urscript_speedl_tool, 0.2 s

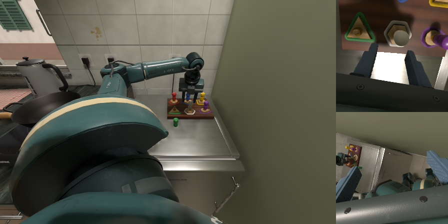R 255 -110 -213, 37 74 56, 44 40 -81, 110. L 110 352 552, 3 98 22, 99 0 -13, 46. Base. Head 60 38. Camera 469, 0 62 79, 100 0 0

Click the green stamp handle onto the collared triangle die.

speedl(in_tool([0.000, 0.000, 0.000, 0.00, 0.00, 0.00]), a=5) # right
rq_move(0) # right
speedl(in_tool([-0.162, -0.094, -0.053, -0.02, 0.19, 0.00]), a=5) # left
rq_move(148) # left
set_base([0.000, 0.000, 0.00])
set_head([0.00, 0.00])
